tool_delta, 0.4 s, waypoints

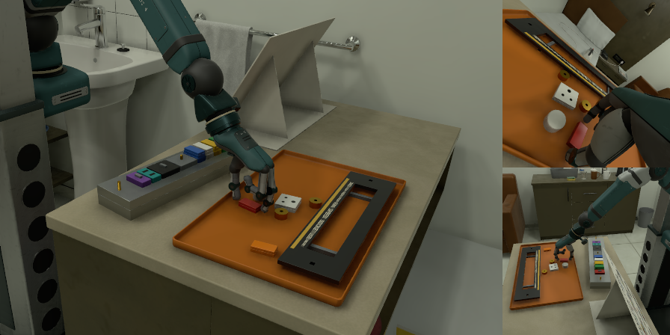R 27 453 820, 0 100 0, 80 0 -60, 32, tips 15 14 124, 15 79 125, 7 44 74. Base. Camera 475, 3 43 90, 100 -6 0

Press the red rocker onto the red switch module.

R500499504500500500499t500500500i500500500m500500500 B500500500
